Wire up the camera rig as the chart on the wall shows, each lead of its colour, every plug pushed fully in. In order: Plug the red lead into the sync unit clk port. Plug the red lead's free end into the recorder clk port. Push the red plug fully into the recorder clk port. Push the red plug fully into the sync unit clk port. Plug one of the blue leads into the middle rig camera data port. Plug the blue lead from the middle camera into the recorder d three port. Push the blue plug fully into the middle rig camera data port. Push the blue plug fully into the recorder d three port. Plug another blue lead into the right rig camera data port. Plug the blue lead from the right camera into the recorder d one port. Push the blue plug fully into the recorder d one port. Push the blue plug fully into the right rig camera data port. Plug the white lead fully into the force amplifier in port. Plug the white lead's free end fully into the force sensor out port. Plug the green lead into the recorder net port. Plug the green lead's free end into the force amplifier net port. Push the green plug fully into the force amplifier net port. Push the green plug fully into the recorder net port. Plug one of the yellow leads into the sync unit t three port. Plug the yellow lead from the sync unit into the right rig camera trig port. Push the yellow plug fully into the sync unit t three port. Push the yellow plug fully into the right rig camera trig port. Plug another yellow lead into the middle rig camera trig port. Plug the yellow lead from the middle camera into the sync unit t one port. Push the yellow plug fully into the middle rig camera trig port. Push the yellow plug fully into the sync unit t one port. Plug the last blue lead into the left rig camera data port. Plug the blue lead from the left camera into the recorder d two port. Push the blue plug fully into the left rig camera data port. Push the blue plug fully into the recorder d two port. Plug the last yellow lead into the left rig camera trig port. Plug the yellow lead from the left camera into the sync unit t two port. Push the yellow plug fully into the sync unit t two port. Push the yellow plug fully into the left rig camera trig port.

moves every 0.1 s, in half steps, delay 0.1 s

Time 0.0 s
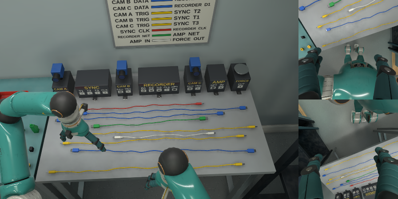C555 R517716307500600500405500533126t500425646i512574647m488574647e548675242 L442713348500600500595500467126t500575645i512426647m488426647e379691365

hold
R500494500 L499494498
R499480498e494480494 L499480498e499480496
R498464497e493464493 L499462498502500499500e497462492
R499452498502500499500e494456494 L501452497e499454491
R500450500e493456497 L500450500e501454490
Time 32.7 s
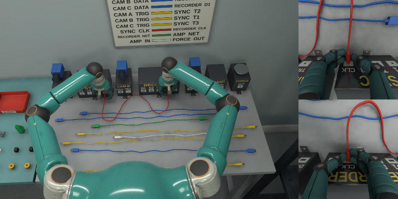C555 R519775450498599514401500488005t500488645i512510646m488509646e577726395 L439775444500599514400500501012t500515645i512486647m488485647e387727384

Lt500499500i500505500m500505500
R501500502 Lt500501500i500505500m500505500
Lt500495498i500503499m500503499
Lt500485494i500508496m500508496
Lt500478489i500513493m500513493
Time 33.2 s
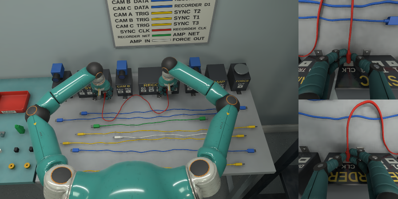C555 R519775450498599514401500488005t500488645i512510646m488509646e577726395 L439775444500599514400500501008t500514646i512489647m488489647e387727384

L500500500t500478489i500515493m500515493
Lm500516493
hold
hold
L501498504
L500496512
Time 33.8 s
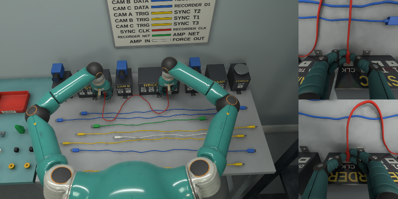C555 R519775450498599514401500488005t500488645i512510646m488509646e577726395 L439775444500599514400500501005t500511645i512489646m488489646e387727384

L498496516
L498496518
L497496521
Rt500516493i500483492m500488495 L497498521
Rt500513495i500486493m500491496 L497496521
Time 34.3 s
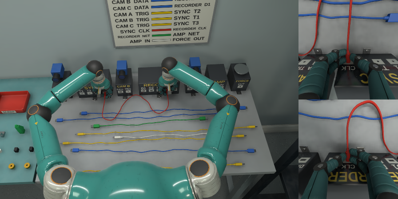C555 R519775450498599514401500488005t500488645i512510646m488509646e577726395 L439775446500599513400500502005t500511645i512489646m488489646e388727384

Rt500515493i500484492m500489495 L499496524
Rt500517492i500483492m500488495
Rt500520491i500482491m500486494
L498496523
Ri500481491
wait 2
L498496511
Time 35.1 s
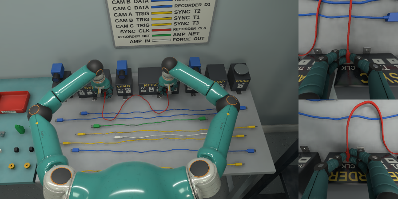C555 R519774450498599514401500488004t500488646i512510646m488509646e577726395 L439775446500599512400500502005t500511645i512488646m488489646e389727385

Rt500515493i500486493m500490495 L498496501t500485493i500512495m500512495
Rt500505498i500495498m500496499 L498496497t500495498i500504499m500504499
R501500502t500499500i500501500m500501500 L500496493t500501500i500499500m500499500
R503498501t500498500i500502500m500502500 L501494490t500502500i500498500m500498500
R502492499t500497500i500503500m500503500 L501488490t500503500i500496500m500497500
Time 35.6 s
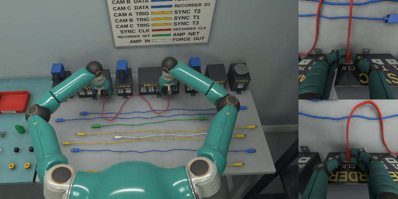C555 R519775450498599514401500488008t500486646i512512646m488510647e578726395 L439775445500599514400500501008t500513645i512488647m488488647e387727384

R502476489t500496500i500503500m500504500 L501474487t500504500i500495500m500496500
R506460480500502500500i500503500m500505500 L500460481500498500500
R524456470500512500500t500492500i500508500m500510500 L493454471499488498500t500508500i500493500m500493500
R544458464498522501500t500494500m500508500 L489458464497476499500t500507500
R561472465496530501500 L484474465497468499500m500495500e480484487
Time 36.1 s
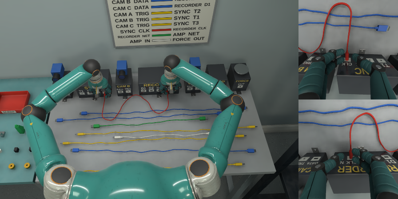C555 R523766445499599514400500494022t500479646i512518646m488518647e581723393 L438766439500599514400501495021t500519645i512481647m488482647e384724382

R573488469496534501500 L482490469496466498500e480488487
R575496472496536501500 L481498472494464499500
R575498472496538501500 L483498470494464499500
R573496473496538501500 L481498474497464499500
R569498474496536501500 L480498477497464499500
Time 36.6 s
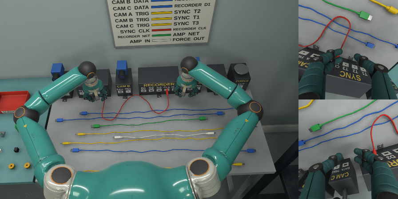C555 R543763437502599511404499527028t500477646i512522646m488522647e596720384 L433763431497599510407501463028t500523645i512478647m488478647e379721379

R571502477497536502500e542484458 L480496480496462498500
R573502481497538502500e541478454 L480498480496462498500
R576502484497538502500e535486458 L481500482496464498500
R573500488498536501500e532484458 L480500484499464498500
R573504491497536499500 L480504487497464499500
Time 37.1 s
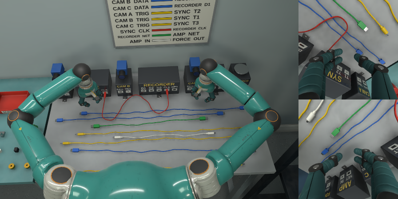C555 R563764431503600507419499559028t500477646i512522646m488522647e607716372 L428763425496600506426501433028t500523645i512478647m488478647e375721375

R570500494497538502500 L480498492498464497500
R570506494497538502500 L478502493498464497500
R576504496498536501500 L478502495498464497500
R578502499499536503500 L480502499498464497500
R576498503498538504500 L482502502498464497500
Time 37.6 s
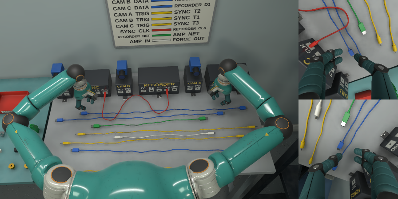C555 R583764430503600503444499583028t500477646i512522646m488522647e614713363 L422763423497600503453501412028t500523645i512478647m488478647e371721372

R573498505498538504500 L481504503499464498500
R570498504498536501500 L479504504499462498500
R570498504498536501500 L480506506498462497500
R573502505499536503500 L482510505498464497500
R568512505499534503500 L483516504499468498500
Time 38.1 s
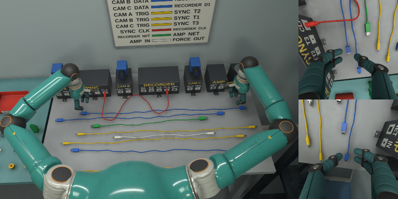C555 R602764431501600501476500597028t500477646i512522646m488522647e616711358 L417764424499600501487500401028t500523645i512478647m488478647e369721370

R559524507498530501500 L486520504499472498500
R537534505500518500500 L489526502501480497500
R514534503 L494528502502490499500
R503520501500502500500 L497520499500496500500
hold
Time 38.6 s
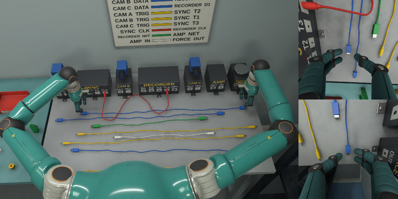C555 R613771433500600500494500600028t500477646i512522646m488522647e616713358 L414770424500600500505500400028t500523645i512478647m488478647e367724368

hold
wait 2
R501516502 L500516500
R503532501502502499500 L502532499500502500500e500508500
R503542501e500506500 L503540501e499510498
R503542501499502498500e498504504 L501538502
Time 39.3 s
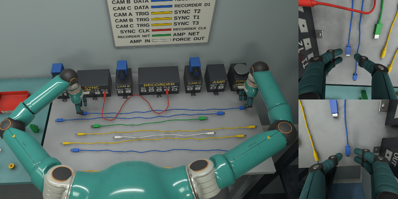C555 R613774433500600500495500600028t500477646i512522646m488522647e617715358 L414775424500600500505500400028t500523645i512478647m488478647e367725367

R502534499e499506503 L500532500
R499526498 L500524500
R499520498 L499518498
R499516498 L497514499
L498508501
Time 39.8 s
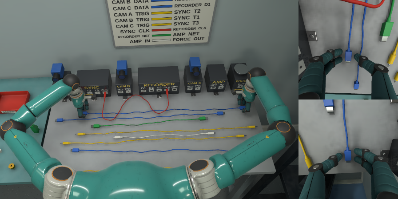C555 R614783433500600500496500600028t500477646i512522646m488522647e616716358 L414782424500600500505500400028t500523645i512478647m488478647e366728367

L501504502
R498508501t500504500i500496500m500496500 Lt500496500i500505500m500505500
Rt500505500m500495500
Ri500496500 Lt500495500i500505500m500505500
Rt500505500i500495500m500495500 Lt500495500i500505500m500505500
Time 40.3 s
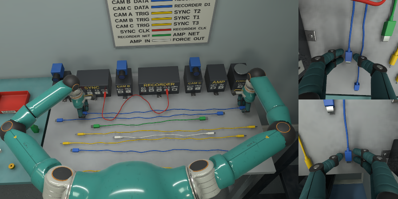C555 R613783432501600500496500600022t500479646i512519646m488519647e616717358 L414783424500600501505501400021t500520645i512482647m488482647e366729367

Rt500505500m500495500 Li500505500m500505500
Rt500505500i500496500m500495500 Lt500495500i500505500m500505500
Rt500506500i500495500m500495500 Lt500499500i500501500m500501500
Rt500501500i500495500m500498500 Lt500495498i500503498m500503498
Rt500503498i500499499m500498499 Lt500492496i500506497m500506497
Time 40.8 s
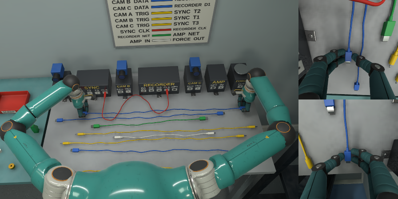C555 R613783432501600500496501600014t500483646i512514647m488514647e616717358 L414783424500600500505500400014t500517646i512485647m488485647e366729367

Rt500508497i500497498m500495498 Lt500489496i500508497m500508497
R501506502t500512495i500495497m500493497 L500500500t500490496
R501496502t500512495i500493497m500493497 L500490500
R499482503t500511496 L500476500i500508497
R497464499m500492497 L504460499m500508497
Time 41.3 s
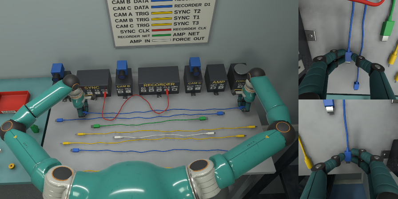C555 R613782433500600500496500600012t500484645i512514646m488513646e616717359 L414782424500600500505500400012t500515645i512486646m488486646e366729367

R492456496 L507452500
R492460498 L507460500
R496470501 L506474501
R498484501 L503488501
hold
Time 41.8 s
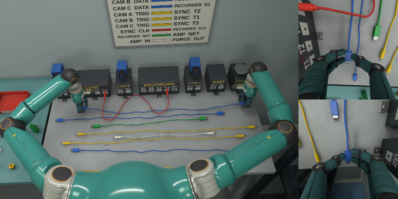C555 R612773432501600500496500600012t500484645i512514646m488513646e616714358 L416772424500600500505500400012t500515645i512486646m488486646e367725368

hold
hold
R490484499500496500500 L504486499500506500500
R477468498500490500500 L510472501500512500500
R456472495500482500500 L521472498501520502500
R439486495500472500500 L528480496499528503500
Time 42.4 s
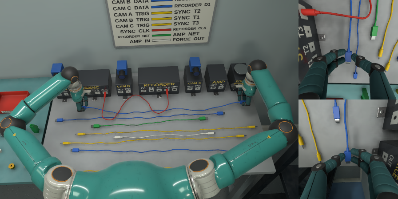C555 R610769432501600500493500600012t500484645i512514646m488513646e616713358 L417769424500600500501500400012t500515645i512486646m488486646e368724369

R426492493500466500500 L533488495498532501500
R420492495501464502500 L533492495500534500500
R420490498499464503500 L536494496500534500500
R421492497498464501500 L536494496501534502500
R420494495500464500500 L535494499501536502500e517494515
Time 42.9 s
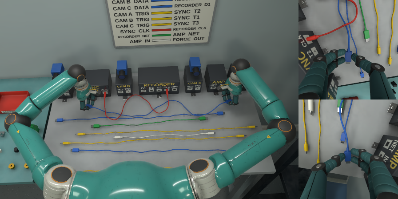C555 R590766431500600501463499593012t500484645i512514646m488513646e615713360 L425765423499600500471500404012t500515645i512486646m488486646e372723373

R418492496500464500500e484504527 L534494501500536500500e521490517
R420492498498464501500 L534494501500534500500e521486517
R422494501498464501500 L534496504500534500500e520482516
R422498506500464500500 L535496506500534500500e523486516
R422498508500466500500 L534496509501534502500
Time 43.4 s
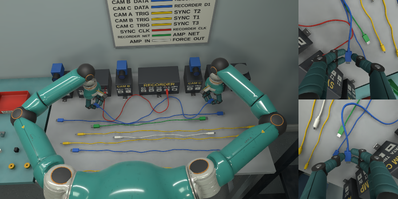C555 R568764430500600500434500575012t500484645i512514646m488513646e610716368 L435764423498600501442500419012t500515645i512486646m488486646e378720378

R423500510500466500500 L533500510501534502500
R423498510500464500500 L533502510500536500500
R421500511501464502500 L534500511502536499500
R420504509501464502500 L533500514503534501500
R420504509500464500500 L534500519503534501500
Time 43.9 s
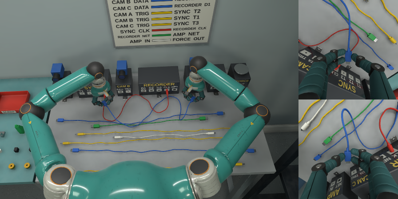C555 R547764432500600501413500549012t500484645i512514646m488513646e599719381 L444764426498600502418500443012t500515645i512486646m488486646e385720383

R419504512500464500500 L534500523501534502500
R421504514500464500500 L533502524501534502500
R422502516500464500500e439502538 L533506521502536499500
R420500517500464500500e436496537 L535508520502536499500
R420498517500466500500 L533508521503534501500e534500516
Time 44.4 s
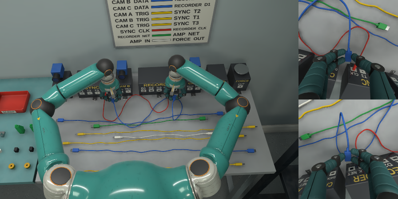C555 R525765435500600500401500516012t500484645i512514646m488513646e584722392 L453764432499600504404500472012t500515645i512486646m488486646e394720387

R432512521500472500500 L526518526501528502500e528502510
R448526530501478502500 L518524531502520499500
R472544530501488502500 L510538529500512500500
R491544530 L502538525
R500532526 L500530522
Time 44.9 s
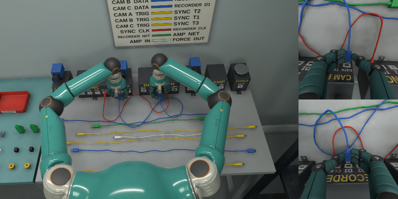C555 R509770442500600500400500493012t500484645i512514646m488513646e569724398 L459770439499600505400500495012t500515645i512486646m488486646e402722391

R500518522 L499518520
R500508512 L500508512
L501502504
R500500500
R500500500500498500500
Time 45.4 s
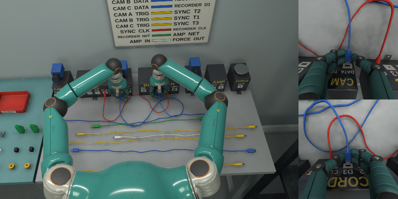C555 R509775446500600500400500493012t500484645i512514646m488513646e566726399 L459775443499600505400499495012t500515645i512486646m488486646e404725391

hold
hold
R501498502499500503500 L501500502499498498500
R502498506498500504500 L502502503498498497500
R503498508498500504500 L501502504
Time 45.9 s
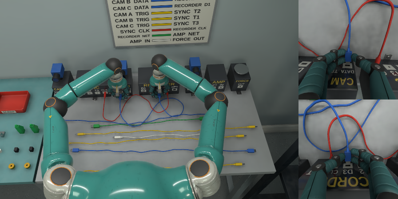C555 R509775446499600500400499492012t500484645i512514646m488513646e566726399 L459775444500600505400500495012t500515645i512486646m488486646e404725391

R502498506 L500500507
R502500506 L500500507
R501500504t500509497i500492497m500491497 L502500506
R501500504 L501500504
R500500507 L499500506
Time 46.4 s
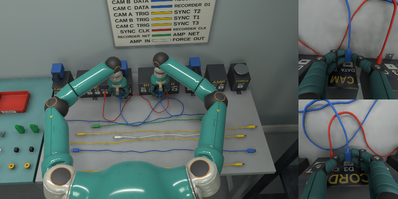C555 R509774448497600499400497492012t500484645i512514646m488513646e566726399 L459775445501600504400501494012t500515645i512486646m488486646e405725392

R500500507 L499502506
R500500507 L499502506
R502502506 L499502506
hold
hold
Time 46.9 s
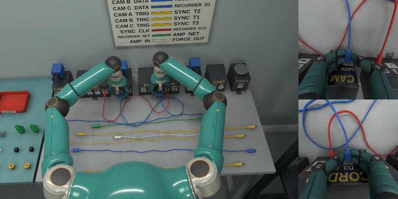C555 R509774449497600499400497492012t500484645i512514646m488513646e565726399 L459775446501600504400501494012t500515645i512486646m488486646e406725392

hold
hold
R501502509t500515494i500488495m500487494 L497502507t500485494i500512496m500512496
R500502512t500514495i500489496m500488495 L497502509t500486494i500511496m500511496
R500502507t500504499i500496499m500496499 L498500508t500495498i500504499m500504499
R502502503t500499500i500501500m500501500 L499500506t500501500i500499500m500499500
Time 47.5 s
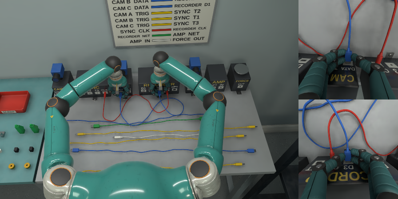C555 R509774449497600499400497492012t500484645i512514646m488513646e565726399 L459775446501600504400501495012t500515645i512486646m488486646e406725392

R501502502504500499500t500498500i500502500m500503500 L499502503503500501500t500503500i500497500m500498500
R500504500509500499500t500496500i500504500m500503500 L499502503504502499500t500503500i500496500m500496500
R499506496512500497500m500503500 L501504497506506501500t500503500
R500506493514498496500m500503500 L502504492507508503500
R499504496511498498500i500502500m500503500 L502502492506506501500t500501500
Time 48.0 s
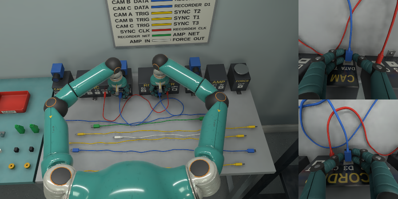C555 R509775449499600506400499491020t500480646i512518646m488517647e567726399 L459775446500600508400501498020t500519645i512482647m488482646e404725391

R499502498507500500500i500502500 Li500499500m500499500
hold
Rm500501500 Lt500501500i500499500m500499500
Rt500499500 Li500499500
Rt500505500i500496500m500495500 Lt500496500i500505500m500505500
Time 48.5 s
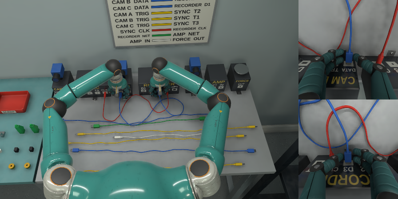C555 R509776449499599511400500491023t500480646i512520646m488520647e569727398 L459775445500599510400500499022t500520645i512481647m488481646e403725391

Lm500505500
Rt500505500i500496500m500495500 Li500505500m500505500
Rt500505500i500496500m500495500 Lt500496500i500505500m500505500
Rt500501500i500496500m500495500 Lt500501500i500501500m500505500
Rt500505498i500497499m500496499 Lt500499500i500502500m500501500
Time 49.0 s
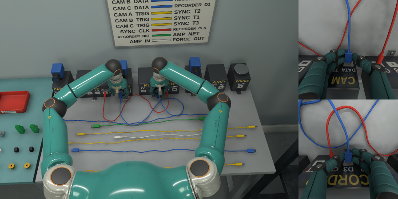C555 R509776448499599511400500491014t500484646i512516647m488515647e569727398 L459775445500599510400500499014t500517646i512485647m488486647e403725391

Rt500513494i500492497m500491496 Lt500491496i500507497m500506497
Rt500521490i500486494m500485493 Lt500482493i500513495m500511495
Rt500521489i500485493m500484492 Lt500478490i500516493m500515493
Rt500521490i500484494m500483493 Li500516493
Li500517493m500516493
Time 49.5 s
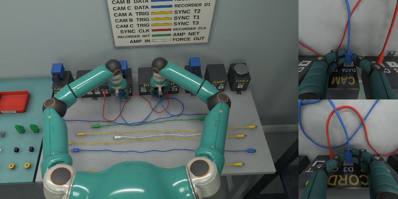C555 R509776448499599510400500491011t500486645i512515646m488513646e569727398 L460776445500599510400500499011t500515645i512487647m488487646e403725391

hold
L498498501
R501498504 L499498506
R501498509 L497498509
R500498512 L497498514
R500498514 L499498517
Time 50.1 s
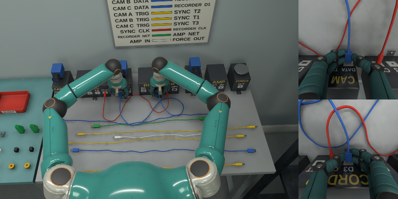C555 R509776449499600510400500491011t500486645i512515646m488514647e569727398 L459775446500600510400500500011t500515645i512487647m488487646e403725391

R499498517 L498498518503500501500
R500498519 L497498521
R499496520 L499498520
R499496517 L499498520
hold
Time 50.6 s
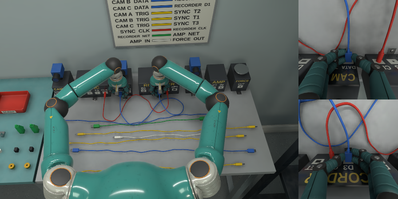C555 R509775450499600509400500491011t500486645i512515646m488514647e567727399 L459775447500600509400500500011t500515645i512487647m488487646e405725391

hold
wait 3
R499498510 L499500510
R499498506t500515493i500488495m500487494 L499500503t500484493i500513495m500512495
R499498503t500505498i500496498m500496498 L499500498t500495498i500504499m500504499
R500496500t500499500i500501500m500501500 L499500498t500501500i500499500m500499500
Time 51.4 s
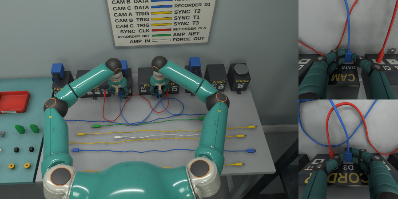C555 R509775450499600510400500491011t500486645i512515646m488514647e568727399 L459775447500599510400500500011t500515645i512487647m488487646e404725391

R499494498t500498500i500502500m500502500 L499496496t500502500i500498500m500498500
R499488496t500497500i500503500m500503500 L498490494t500503500i500497500m500497500
R501472490t500496500i500504500m500504500 L500476488t500504500i500496500m500496500
R505458482m500505500 L498460479500498500500i500496500m500496499
R517454472498510501500t500495500i500504500m500505500 L485452467500490500500t500504500i500495500m500494500e473474491
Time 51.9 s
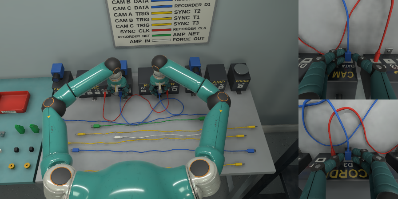C555 R509771448499599511400500491020t500481645i512519646m488518647e569725398 L459771445500599511400500500020t500520645i512482647m488483647e403724391

R532458462498522501500 L468456459497478499500m500496500e456474484
R547472462497530499500 L452474460497470499500
R557490467497534499500 L446492466497466499500t500501500
R561496472496536501500 L443502471496464498500m500499500
R561496472496538501500e551490472 L441502469496462498500
